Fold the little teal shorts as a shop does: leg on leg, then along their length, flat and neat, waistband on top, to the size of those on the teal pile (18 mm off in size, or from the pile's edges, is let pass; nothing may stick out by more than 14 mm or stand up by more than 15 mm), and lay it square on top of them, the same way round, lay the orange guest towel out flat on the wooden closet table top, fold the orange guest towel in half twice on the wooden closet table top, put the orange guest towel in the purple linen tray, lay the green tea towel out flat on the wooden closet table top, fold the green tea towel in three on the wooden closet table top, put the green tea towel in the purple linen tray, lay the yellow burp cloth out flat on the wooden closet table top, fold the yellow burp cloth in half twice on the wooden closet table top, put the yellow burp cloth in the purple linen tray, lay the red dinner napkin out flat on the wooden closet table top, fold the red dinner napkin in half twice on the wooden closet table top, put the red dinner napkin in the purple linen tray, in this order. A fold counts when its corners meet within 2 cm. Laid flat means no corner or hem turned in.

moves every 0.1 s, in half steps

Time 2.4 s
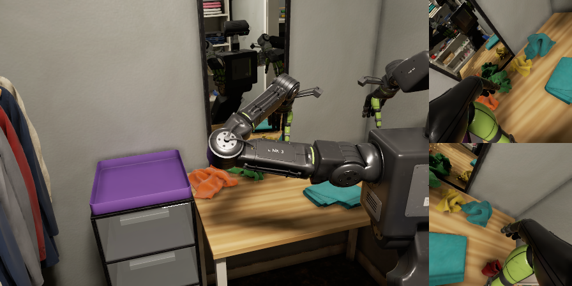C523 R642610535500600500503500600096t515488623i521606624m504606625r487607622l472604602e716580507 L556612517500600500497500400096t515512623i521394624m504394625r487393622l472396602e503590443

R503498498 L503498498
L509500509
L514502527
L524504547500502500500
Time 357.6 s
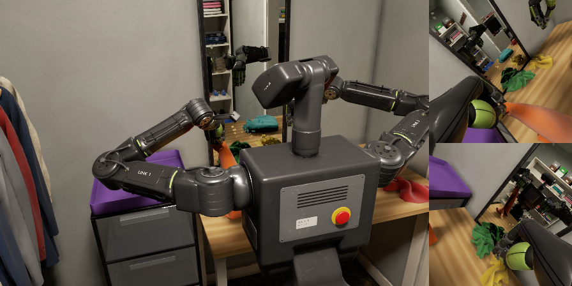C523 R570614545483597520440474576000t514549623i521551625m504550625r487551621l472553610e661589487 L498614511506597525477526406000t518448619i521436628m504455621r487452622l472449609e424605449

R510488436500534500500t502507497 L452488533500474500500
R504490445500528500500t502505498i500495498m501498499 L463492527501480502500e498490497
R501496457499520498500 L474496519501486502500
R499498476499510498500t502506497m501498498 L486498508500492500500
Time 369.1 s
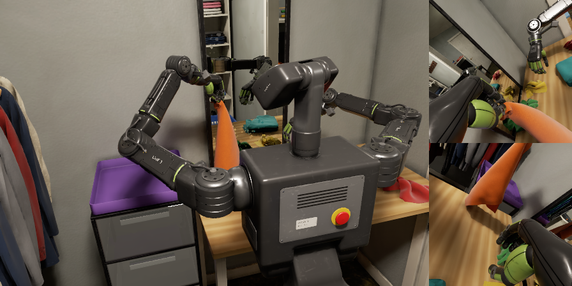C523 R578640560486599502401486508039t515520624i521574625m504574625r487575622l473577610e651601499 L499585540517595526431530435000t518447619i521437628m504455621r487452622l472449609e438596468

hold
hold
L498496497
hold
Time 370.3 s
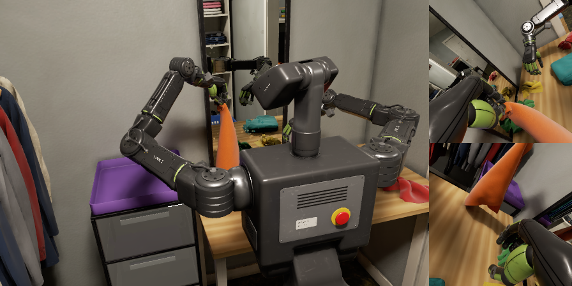C523 R577641561486599501401486505039t515520624i521574625m504574625r487575622l473577610e650602500 L502588539516596523427528437000t518447619i521437628m504455621r487452622l472449609e439596470

R494508502500492500500 L525520489497510502500
R493506500502494499500 L526522488497510502500
R494506499500494497500 L529524486498510504500
R493506500499492498500 L531526485498508504500
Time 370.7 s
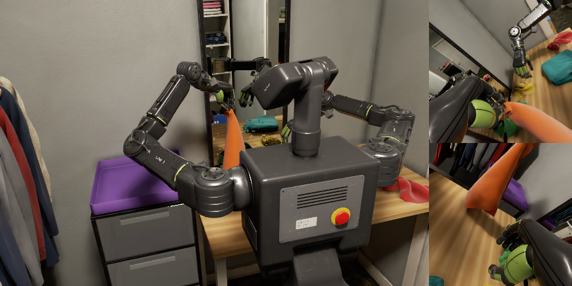C523 R576643562487599501401487500039t515520624i521574625m504574625r487575622l473577610e647602501 L508593537515597520422524442000t518447619i521437628m504455621r487452622l472449609e441599471

R493508500500492500500 L531528485497508502500
R493506500502494499500 L532528486497510502500
R493506500502494499500 L534526485498510504500
R493506500500492500500 L534528485498510504500
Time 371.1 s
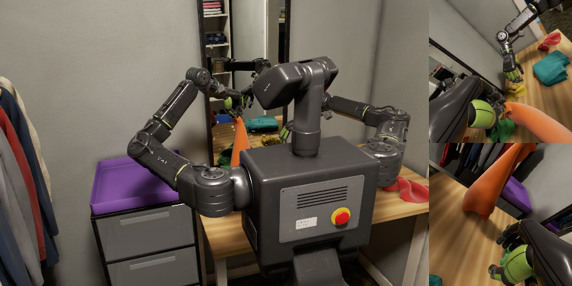C523 R575645562488599500401488495039t515520624i521574625m504574625r487575622l473577610e645603503 L516600534514598517418521447000t518447619i521437628m504455621r487452622l472449609e443601473

R492506499500492500500 L533532484497508502500
R490506500499494498500 L533534484497508502500
R490506500500494497500 L533536481498510504500e509510509
R492506499502494499500 L535538480498510504500
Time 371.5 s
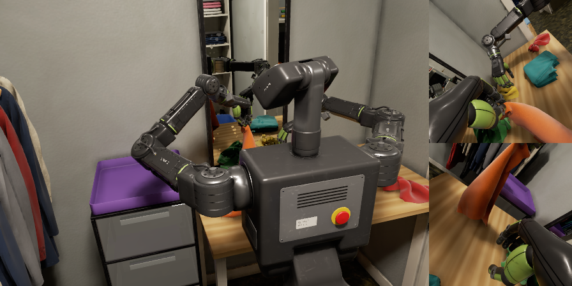C523 R573647563488599500401488489039t515520624i521574625m504574625r487575622l473577610e642604505 L523608531512598514414517453000t518447619i521437628m504455621r487452622l472449609e445604475

R492506499500494500500 L536540478498510504500
R490506500500492500500 L539544479497510502500
R488506501502492499500 L541546478497508502500
R490506500500494497500 L541548475497508502500
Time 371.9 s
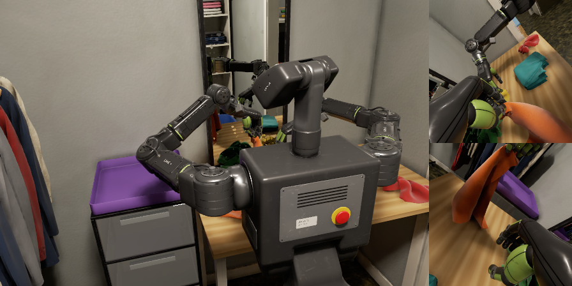C523 R571649563489599499402489484039t515520624i521574625m504574625r487575622l473577610e639605507 L531618527510599511410514458000t518447619i521437628m504455621r487452622l472449609e447608477

R490506500499494498500 L541550475498510504500
R487504499500494500500 L544550475498510504500
R487504499502492499500 L546554474498508504500
R487504499502492499500 L546554474497508502500
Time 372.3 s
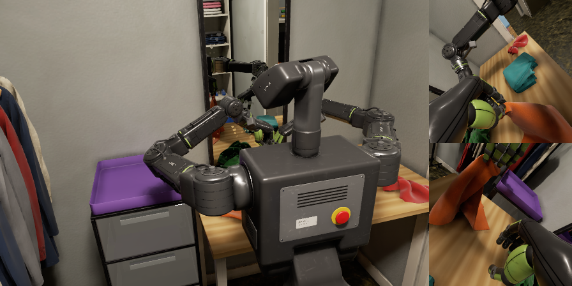C523 R569651564490599499403490479039t515520624i521574625m504574625r487575622l473577610e635606508 L541630521508599509407511464000t518447619i521437628m504455621r487452622l472449609e452613480

R487504499500494500500 L546558471497510502500
R486504498500494500500 L548562470498510504500
R484506499499492498500 L548566470498510504500
R484504499500492497500 L548566467497510502500e529528509
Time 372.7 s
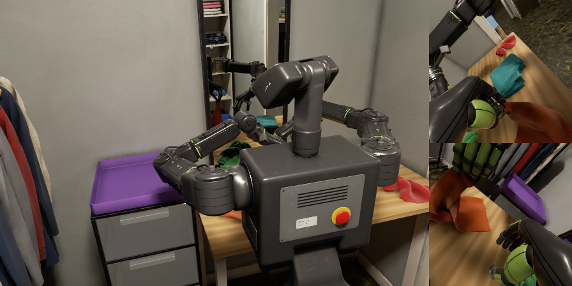C523 R566652564490599497404490474039t515520624i521574625m504574625r487575622l473577610e631606510 L552644516506600506405507470000t518447619i521437628m504455621r487452622l472449609e458620482

R482504499502494499500 L548568467497508502500
R484504499502494499500 L548570467498508504500
R484504499500494500500 L549572469498510504500
R482502499500494500500 L552574469497510502500
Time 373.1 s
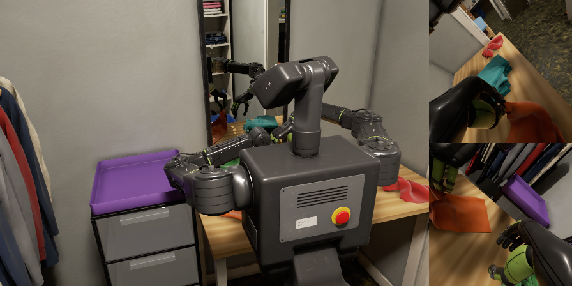C523 R563654564491600497405490470039t515520624i521574625m504574625r487575622l473577610e627607512 L563660509503600503403504477000t518447619i521437628m504455621r487452622l472449609e465627484

R482502499500492500500 L552578467498508501500
R482504499500492497500 L553582464500508503500
R482504499500494497500 L554584463498510504500
R480502497502494499500 L554582463498510504500
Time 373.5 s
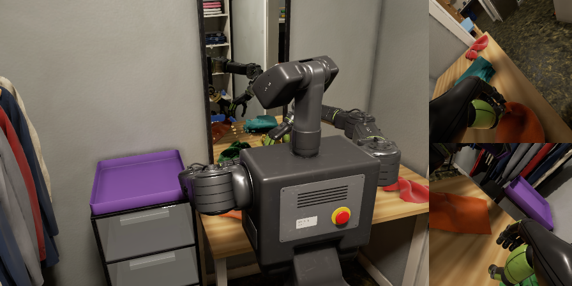C523 R559655565492600497407491465039t515520624i521574625m504574625r487575622l473577610e621608513 L575678502501600501401501483000t518447619i521436628m504455621r487452622l472449609e475637483

R482502496500494500500 L547572466498508501500
R486500498500496500500 L536554474498506501500
R490498497 L520532483
hold
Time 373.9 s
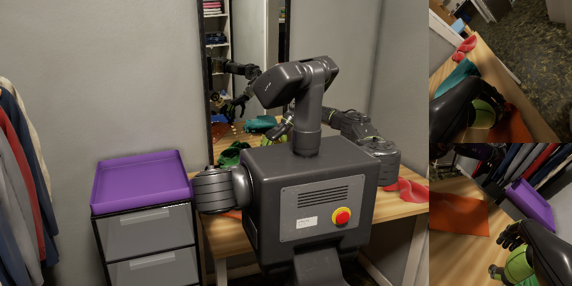C523 R557655565492600497408491462039t515520624i521574625m504574625r487575622l473577610e618608514 L581688498500600500401500487000t518447619i521436628m504455621r487452622l472449609e483643482

R498498497
hold
L499500498
R498498497500498500500
R487508489500496500500e490498503
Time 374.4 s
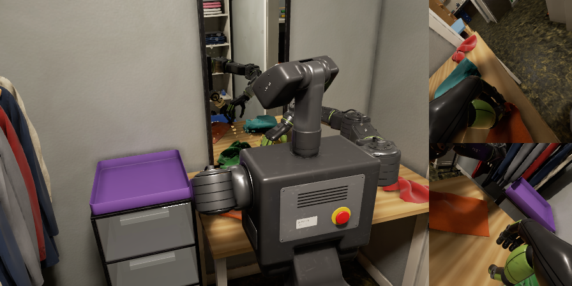C523 R557655565492600497408491462039t515520624i521574625m504574625r487575622l473577610e618608514 L581688498500600500401500487000t518447619i521436628m504455621r487452622l472449609e483643482

R469522478502494499500
R445542469500490497500
R424558461500486497500
R420564459502486499500
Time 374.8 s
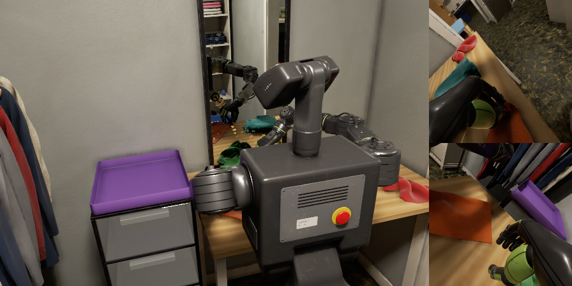C523 R546664559493600496411493455039t515520624i521574625m504574625r487575622l473577610e612612515 L581688498500600500401500487000t518447619i521436628m504455621r487452622l472449609e483643482

R424560461502484499500
R437554464502484499500
R446548470502484499500e443520497
R461544477502484499500
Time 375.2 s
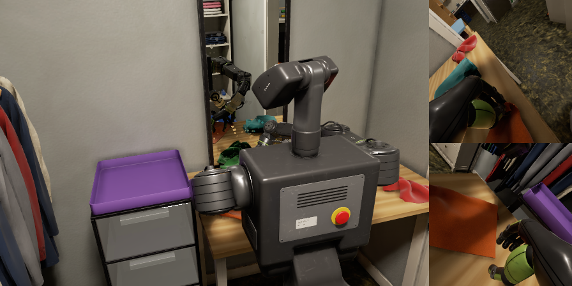C523 R532677552495600496417494445039t515520624i521574625m504574625r487575622l473577610e601618515 L581688498500600500401500487000t518447619i521436628m504455621r487452622l472449609e483643482

R473540483502484499500
R486538488502488499500
R495534494
R500532497
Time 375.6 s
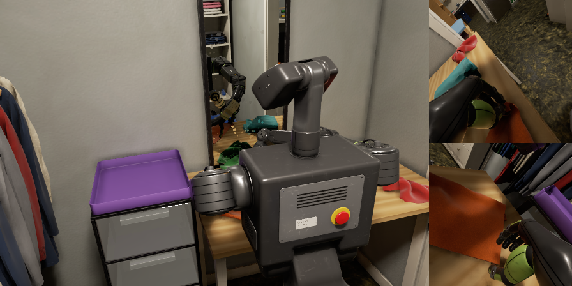C523 R529686550496600497422495438039t515520624i521574625m504574625r487575622l473577610e593622513 L581688498500600500401500487000t518447619i521436628m504455621r487452622l472449609e483643482

R502530499
R500526497
R502520496
R501512494
